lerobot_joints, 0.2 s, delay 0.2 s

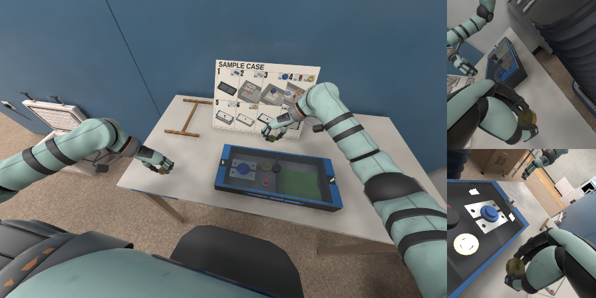R joints 60 27 -33 72 116 -105 -26, 525 -61 955, 1 0 -100, -18 98 0, 23, tips 12 21 104, 18 57 106, 3 57 105. L joints -8 77 2 128 122 -74 -29, 298 298 943, 0 0 -100, -21 98 -1, 24, tips 13 -21 104, 18 -57 105, 3 -58 105. Torso joints 281. Base. Head 14 49. Camera 113 20 1401, 57 16 -80, 25 -97 -2
{"right_j1.pos": 60.0, "right_j2.pos": 26.7, "right_j3.pos": -32.7, "right_j4.pos": 72.1, "right_j5.pos": 116.3, "right_j6.pos": -105.4, "right_j7.pos": -26.0, "right_grip.pos": 29, "right_thumb_x.pos": 12.3, "right_thumb_y.pos": 20.6, "right_thumb_z.pos": 104.4, "right_index_x.pos": 17.7, "right_index_y.pos": 56.7, "right_index_z.pos": 105.7, "right_middle_x.pos": 3.1, "right_middle_y.pos": 56.5, "right_middle_z.pos": 105.2, "left_j1.pos": -7.7, "left_j2.pos": 77.4, "left_j3.pos": 2.1, "left_j4.pos": 128.4, "left_j5.pos": 122.4, "left_j6.pos": -74.4, "left_j7.pos": -29.1, "left_grip.pos": 30, "left_thumb_x.pos": 12.9, "left_thumb_y.pos": -21.2, "left_thumb_z.pos": 104.3, "left_index_x.pos": 18.0, "left_index_y.pos": -57.3, "left_index_z.pos": 105.3, "left_middle_x.pos": 3.0, "left_middle_y.pos": -57.9, "left_middle_z.pos": 105.2, "t1.pos": 281.4, "forward.pos": 0.0, "left.pos": 0.0, "turn_left.pos": 0.0, "pan.pos": 14.3, "tilt.pos": 48.6}

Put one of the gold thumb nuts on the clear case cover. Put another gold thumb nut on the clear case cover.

{"right_j1.pos": 56.9, "right_j2.pos": 36.7, "right_j3.pos": -32.6, "right_j4.pos": 75.9, "right_j5.pos": 133.6, "right_j6.pos": -119.3, "right_j7.pos": -34.3, "right_grip.pos": 10, "right_thumb_x.pos": 12.6, "right_thumb_y.pos": 29.4, "right_thumb_z.pos": 102.5, "right_index_x.pos": 17.5, "right_index_y.pos": 50.8, "right_index_z.pos": 104.5, "right_middle_x.pos": 3.4, "right_middle_y.pos": 54.6, "right_middle_z.pos": 104.5, "left_j1.pos": -2.7, "left_j2.pos": 77.9, "left_j3.pos": -2.4, "left_j4.pos": 133.6, "left_j5.pos": 108.6, "left_j6.pos": -66.9, "left_j7.pos": -8.7, "left_grip.pos": 11, "left_thumb_x.pos": 11.9, "left_thumb_y.pos": -29.2, "left_thumb_z.pos": 103.3, "left_index_x.pos": 17.2, "left_index_y.pos": -53.3, "left_index_z.pos": 104.7, "left_middle_x.pos": 3.2, "left_middle_y.pos": -55.1, "left_middle_z.pos": 104.4, "t1.pos": 280.9, "forward.pos": -0.1, "left.pos": 0.2, "turn_left.pos": 0.0, "pan.pos": 14.3, "tilt.pos": 48.7}
